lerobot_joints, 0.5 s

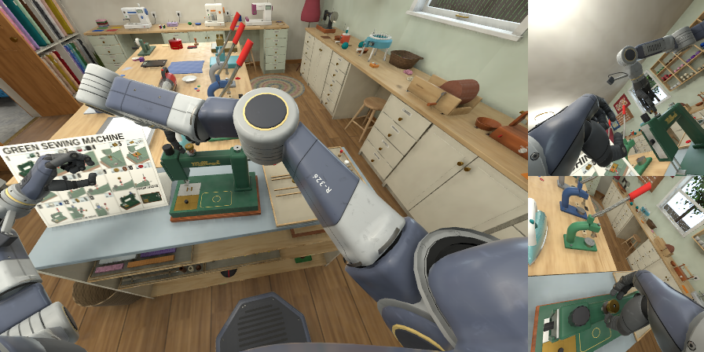R joints -33 103 -107 26 74 -102 98, 569 130 271, 0 0 -100, 70 -72 0, 35, tips 15 22 125, 24 71 126, 7 72 125, -10 40 63, -21 39 57. L joints 63 48 -30 59 126 -93 -76, 515 365 273, 46 -79 -41, -23 34 -91, 12, tips 17 -28 106, 17 -66 108, 6 -43 74, -10 -40 66, -21 -39 59. Torso joints 647. Base. Head -11 50. Camera 110 -12 624, 63 -13 -76, -20 -98 0
{"right_j1.pos": -33.4, "right_j2.pos": 103.2, "right_j3.pos": -106.6, "right_j4.pos": 25.8, "right_j5.pos": 73.7, "right_j6.pos": -102.3, "right_j7.pos": 98.2, "right_grip.pos": 36, "right_thumb_x.pos": 15.0, "right_thumb_y.pos": 22.0, "right_thumb_z.pos": 124.5, "right_index_x.pos": 24.3, "right_index_y.pos": 71.3, "right_index_z.pos": 125.8, "right_middle_x.pos": 6.6, "right_middle_y.pos": 71.8, "right_middle_z.pos": 125.2, "right_ring_x.pos": -10.0, "right_ring_y.pos": 40.0, "right_ring_z.pos": 63.2, "right_little_x.pos": -21.1, "right_little_y.pos": 39.0, "right_little_z.pos": 57.1, "left_j1.pos": 63.0, "left_j2.pos": 48.3, "left_j3.pos": -30.2, "left_j4.pos": 58.9, "left_j5.pos": 126.4, "left_j6.pos": -92.8, "left_j7.pos": -75.8, "left_grip.pos": 12, "left_thumb_x.pos": 17.4, "left_thumb_y.pos": -27.8, "left_thumb_z.pos": 106.1, "left_index_x.pos": 17.5, "left_index_y.pos": -65.9, "left_index_z.pos": 107.8, "left_middle_x.pos": 6.4, "left_middle_y.pos": -43.4, "left_middle_z.pos": 73.8, "left_ring_x.pos": -9.8, "left_ring_y.pos": -40.4, "left_ring_z.pos": 66.2, "left_little_x.pos": -21.4, "left_little_y.pos": -39.3, "left_little_z.pos": 59.2, "t1.pos": 646.9, "forward.pos": 0.0, "left.pos": 0.0, "turn_left.pos": 0.0, "pan.pos": -11.4, "tilt.pos": 49.8}

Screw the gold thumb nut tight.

{"right_j1.pos": -23.1, "right_j2.pos": 106.5, "right_j3.pos": -104.5, "right_j4.pos": 44.9, "right_j5.pos": 74.5, "right_j6.pos": -93.1, "right_j7.pos": 91.2, "right_grip.pos": 36, "right_thumb_x.pos": 15.4, "right_thumb_y.pos": 21.9, "right_thumb_z.pos": 124.5, "right_index_x.pos": 24.2, "right_index_y.pos": 71.4, "right_index_z.pos": 125.8, "right_middle_x.pos": 6.6, "right_middle_y.pos": 71.9, "right_middle_z.pos": 125.2, "right_ring_x.pos": -10.0, "right_ring_y.pos": 40.0, "right_ring_z.pos": 65.7, "right_little_x.pos": -21.1, "right_little_y.pos": 39.0, "right_little_z.pos": 59.1, "left_j1.pos": 63.0, "left_j2.pos": 48.3, "left_j3.pos": -30.2, "left_j4.pos": 58.8, "left_j5.pos": 126.4, "left_j6.pos": -92.9, "left_j7.pos": -75.9, "left_grip.pos": 12, "left_thumb_x.pos": 17.0, "left_thumb_y.pos": -27.7, "left_thumb_z.pos": 106.0, "left_index_x.pos": 17.5, "left_index_y.pos": -65.8, "left_index_z.pos": 107.8, "left_middle_x.pos": 6.3, "left_middle_y.pos": -43.9, "left_middle_z.pos": 73.1, "left_ring_x.pos": -9.8, "left_ring_y.pos": -40.4, "left_ring_z.pos": 66.3, "left_little_x.pos": -21.2, "left_little_y.pos": -39.3, "left_little_z.pos": 58.6, "t1.pos": 647.4, "forward.pos": 0.0, "left.pos": 0.0, "turn_left.pos": 0.0, "pan.pos": -11.4, "tilt.pos": 49.8}
